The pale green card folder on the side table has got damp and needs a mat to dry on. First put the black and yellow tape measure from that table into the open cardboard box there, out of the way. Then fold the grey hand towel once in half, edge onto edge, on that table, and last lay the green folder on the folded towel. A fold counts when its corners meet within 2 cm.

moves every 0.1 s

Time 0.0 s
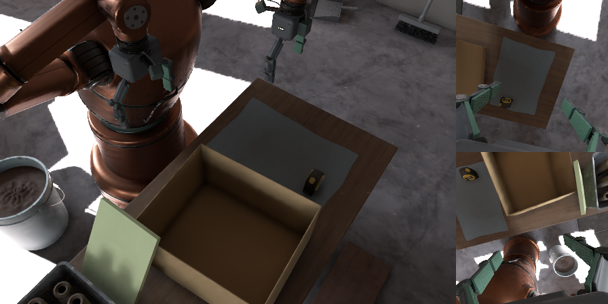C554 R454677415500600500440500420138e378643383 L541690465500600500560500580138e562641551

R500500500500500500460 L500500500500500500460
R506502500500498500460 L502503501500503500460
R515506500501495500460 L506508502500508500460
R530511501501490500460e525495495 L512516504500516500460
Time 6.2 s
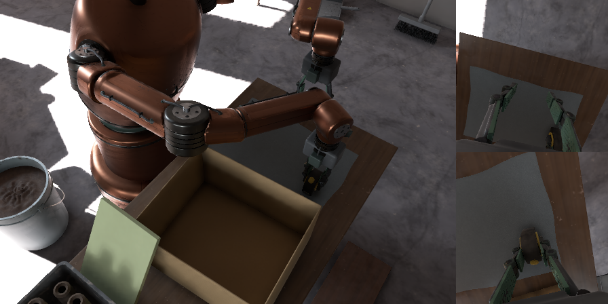C554 R566754413500600500579500438031e478677398 L570736473500600500578500438075e573671563

R497475499
R495456496
R491441494e489468496
R486432491e485463494
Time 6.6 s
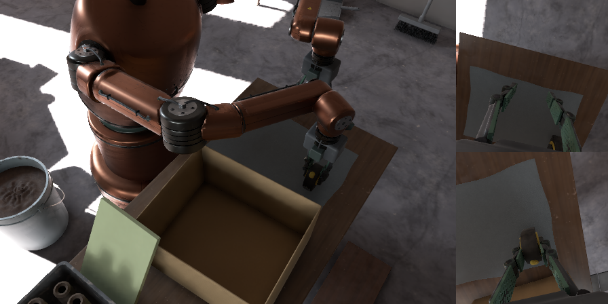C554 R565744412500600500579500438031e477672397 L570736473500600500578500438076e573671563

R482429488e482462493
R480428487e480465493
R479428486e482465496
R477428485e479466496
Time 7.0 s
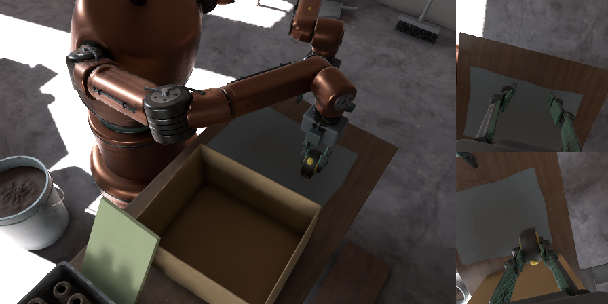C554 R559722408500600500579500438031e470660395 L570736473500600500578500438076e573671563

R474431483e477468495
R467438477e471472489
R458449472e463478481
R449465465e454486473
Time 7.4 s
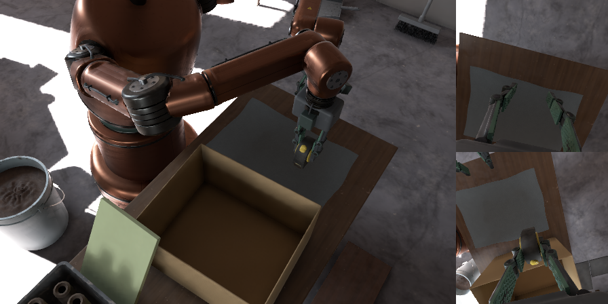C554 R550701402500600500579500438031e462651392 L570736474500600500578500438075e573671563

R443479461e447491469
R439490459e442495468
R438496457
R438500457
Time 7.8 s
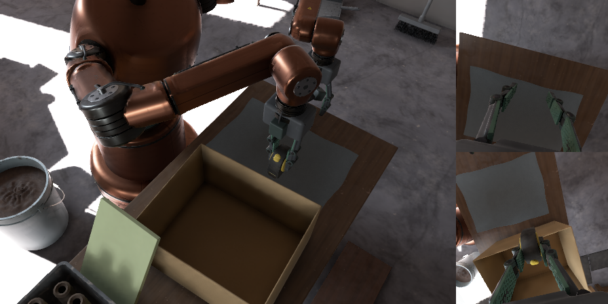C554 R531696389501600500579500438031e443649382 L570736473500600500578500438075e573671563

R438502457
R440510459
R445521463e445511482
R457539472e453516485
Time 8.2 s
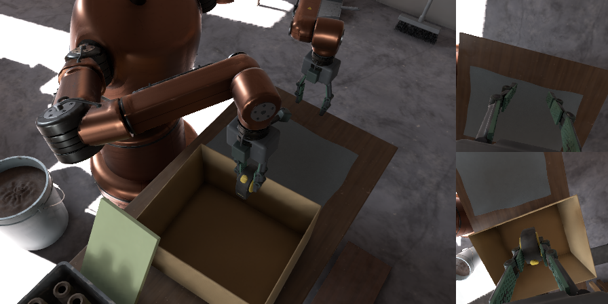C554 R512699376500600500579500438031e424652375 L569736473500600500578500438076e573671563

R471555481e466518488
R485566491e481523489
R494571496e490523491
R498572500e496524492
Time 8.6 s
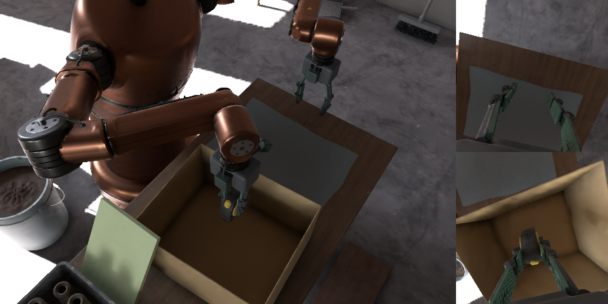C554 R505718372499600500579501438031e416658371 L570736473500600500578500438076e573671563

R499571500e499523493
R499566500
R499558501
R499548501
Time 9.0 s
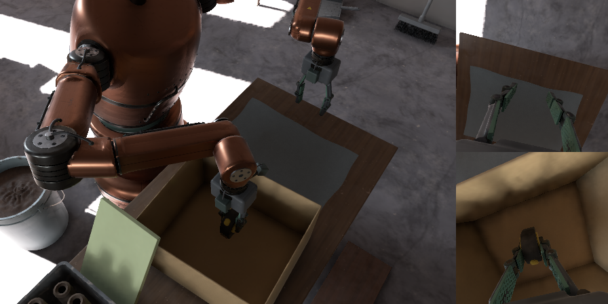C554 R505740371499600500578501438031e416665369 L569735473500600500578500438075e573671563

R500538501 L500500501
R500528500
R500520500
R499513500
